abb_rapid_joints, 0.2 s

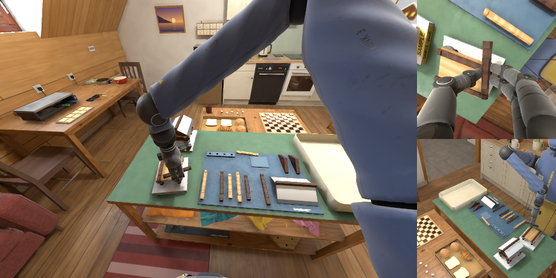R joints 121 -2 -114 122 -58 7 7, 530 147 949, 14 1 -99, -91 -39 -13, 13, tips 0 -20 176, 15 16 178, -15 16 178. Torso joints 653. Base. Camera 141 -27 1480, 76 5 -65, 4 -100 -2
MoveAbsJ [120.8,-1.9,-113.7,121.5,-58.3,7.4,7.5], vmax, fine, tool0;
g_MoveTo 13.3;
Set_thumb [0.0,-19.8,176.3];
Set_index [15.2,16.0,177.9];
Set_middle [-15.2,16.2,177.8];
Set_torso [652.5];
Set_base [0.0,0.0,0.0];

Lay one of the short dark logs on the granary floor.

MoveAbsJ [120.0,-4.2,-112.4,119.9,-59.7,6.2,17.2], vmax, fine, tool0;
g_MoveTo 0.0;
Set_thumb [0.0,-8.1,171.3];
Set_index [15.2,7.4,174.7];
Set_middle [-15.2,8.6,174.5];
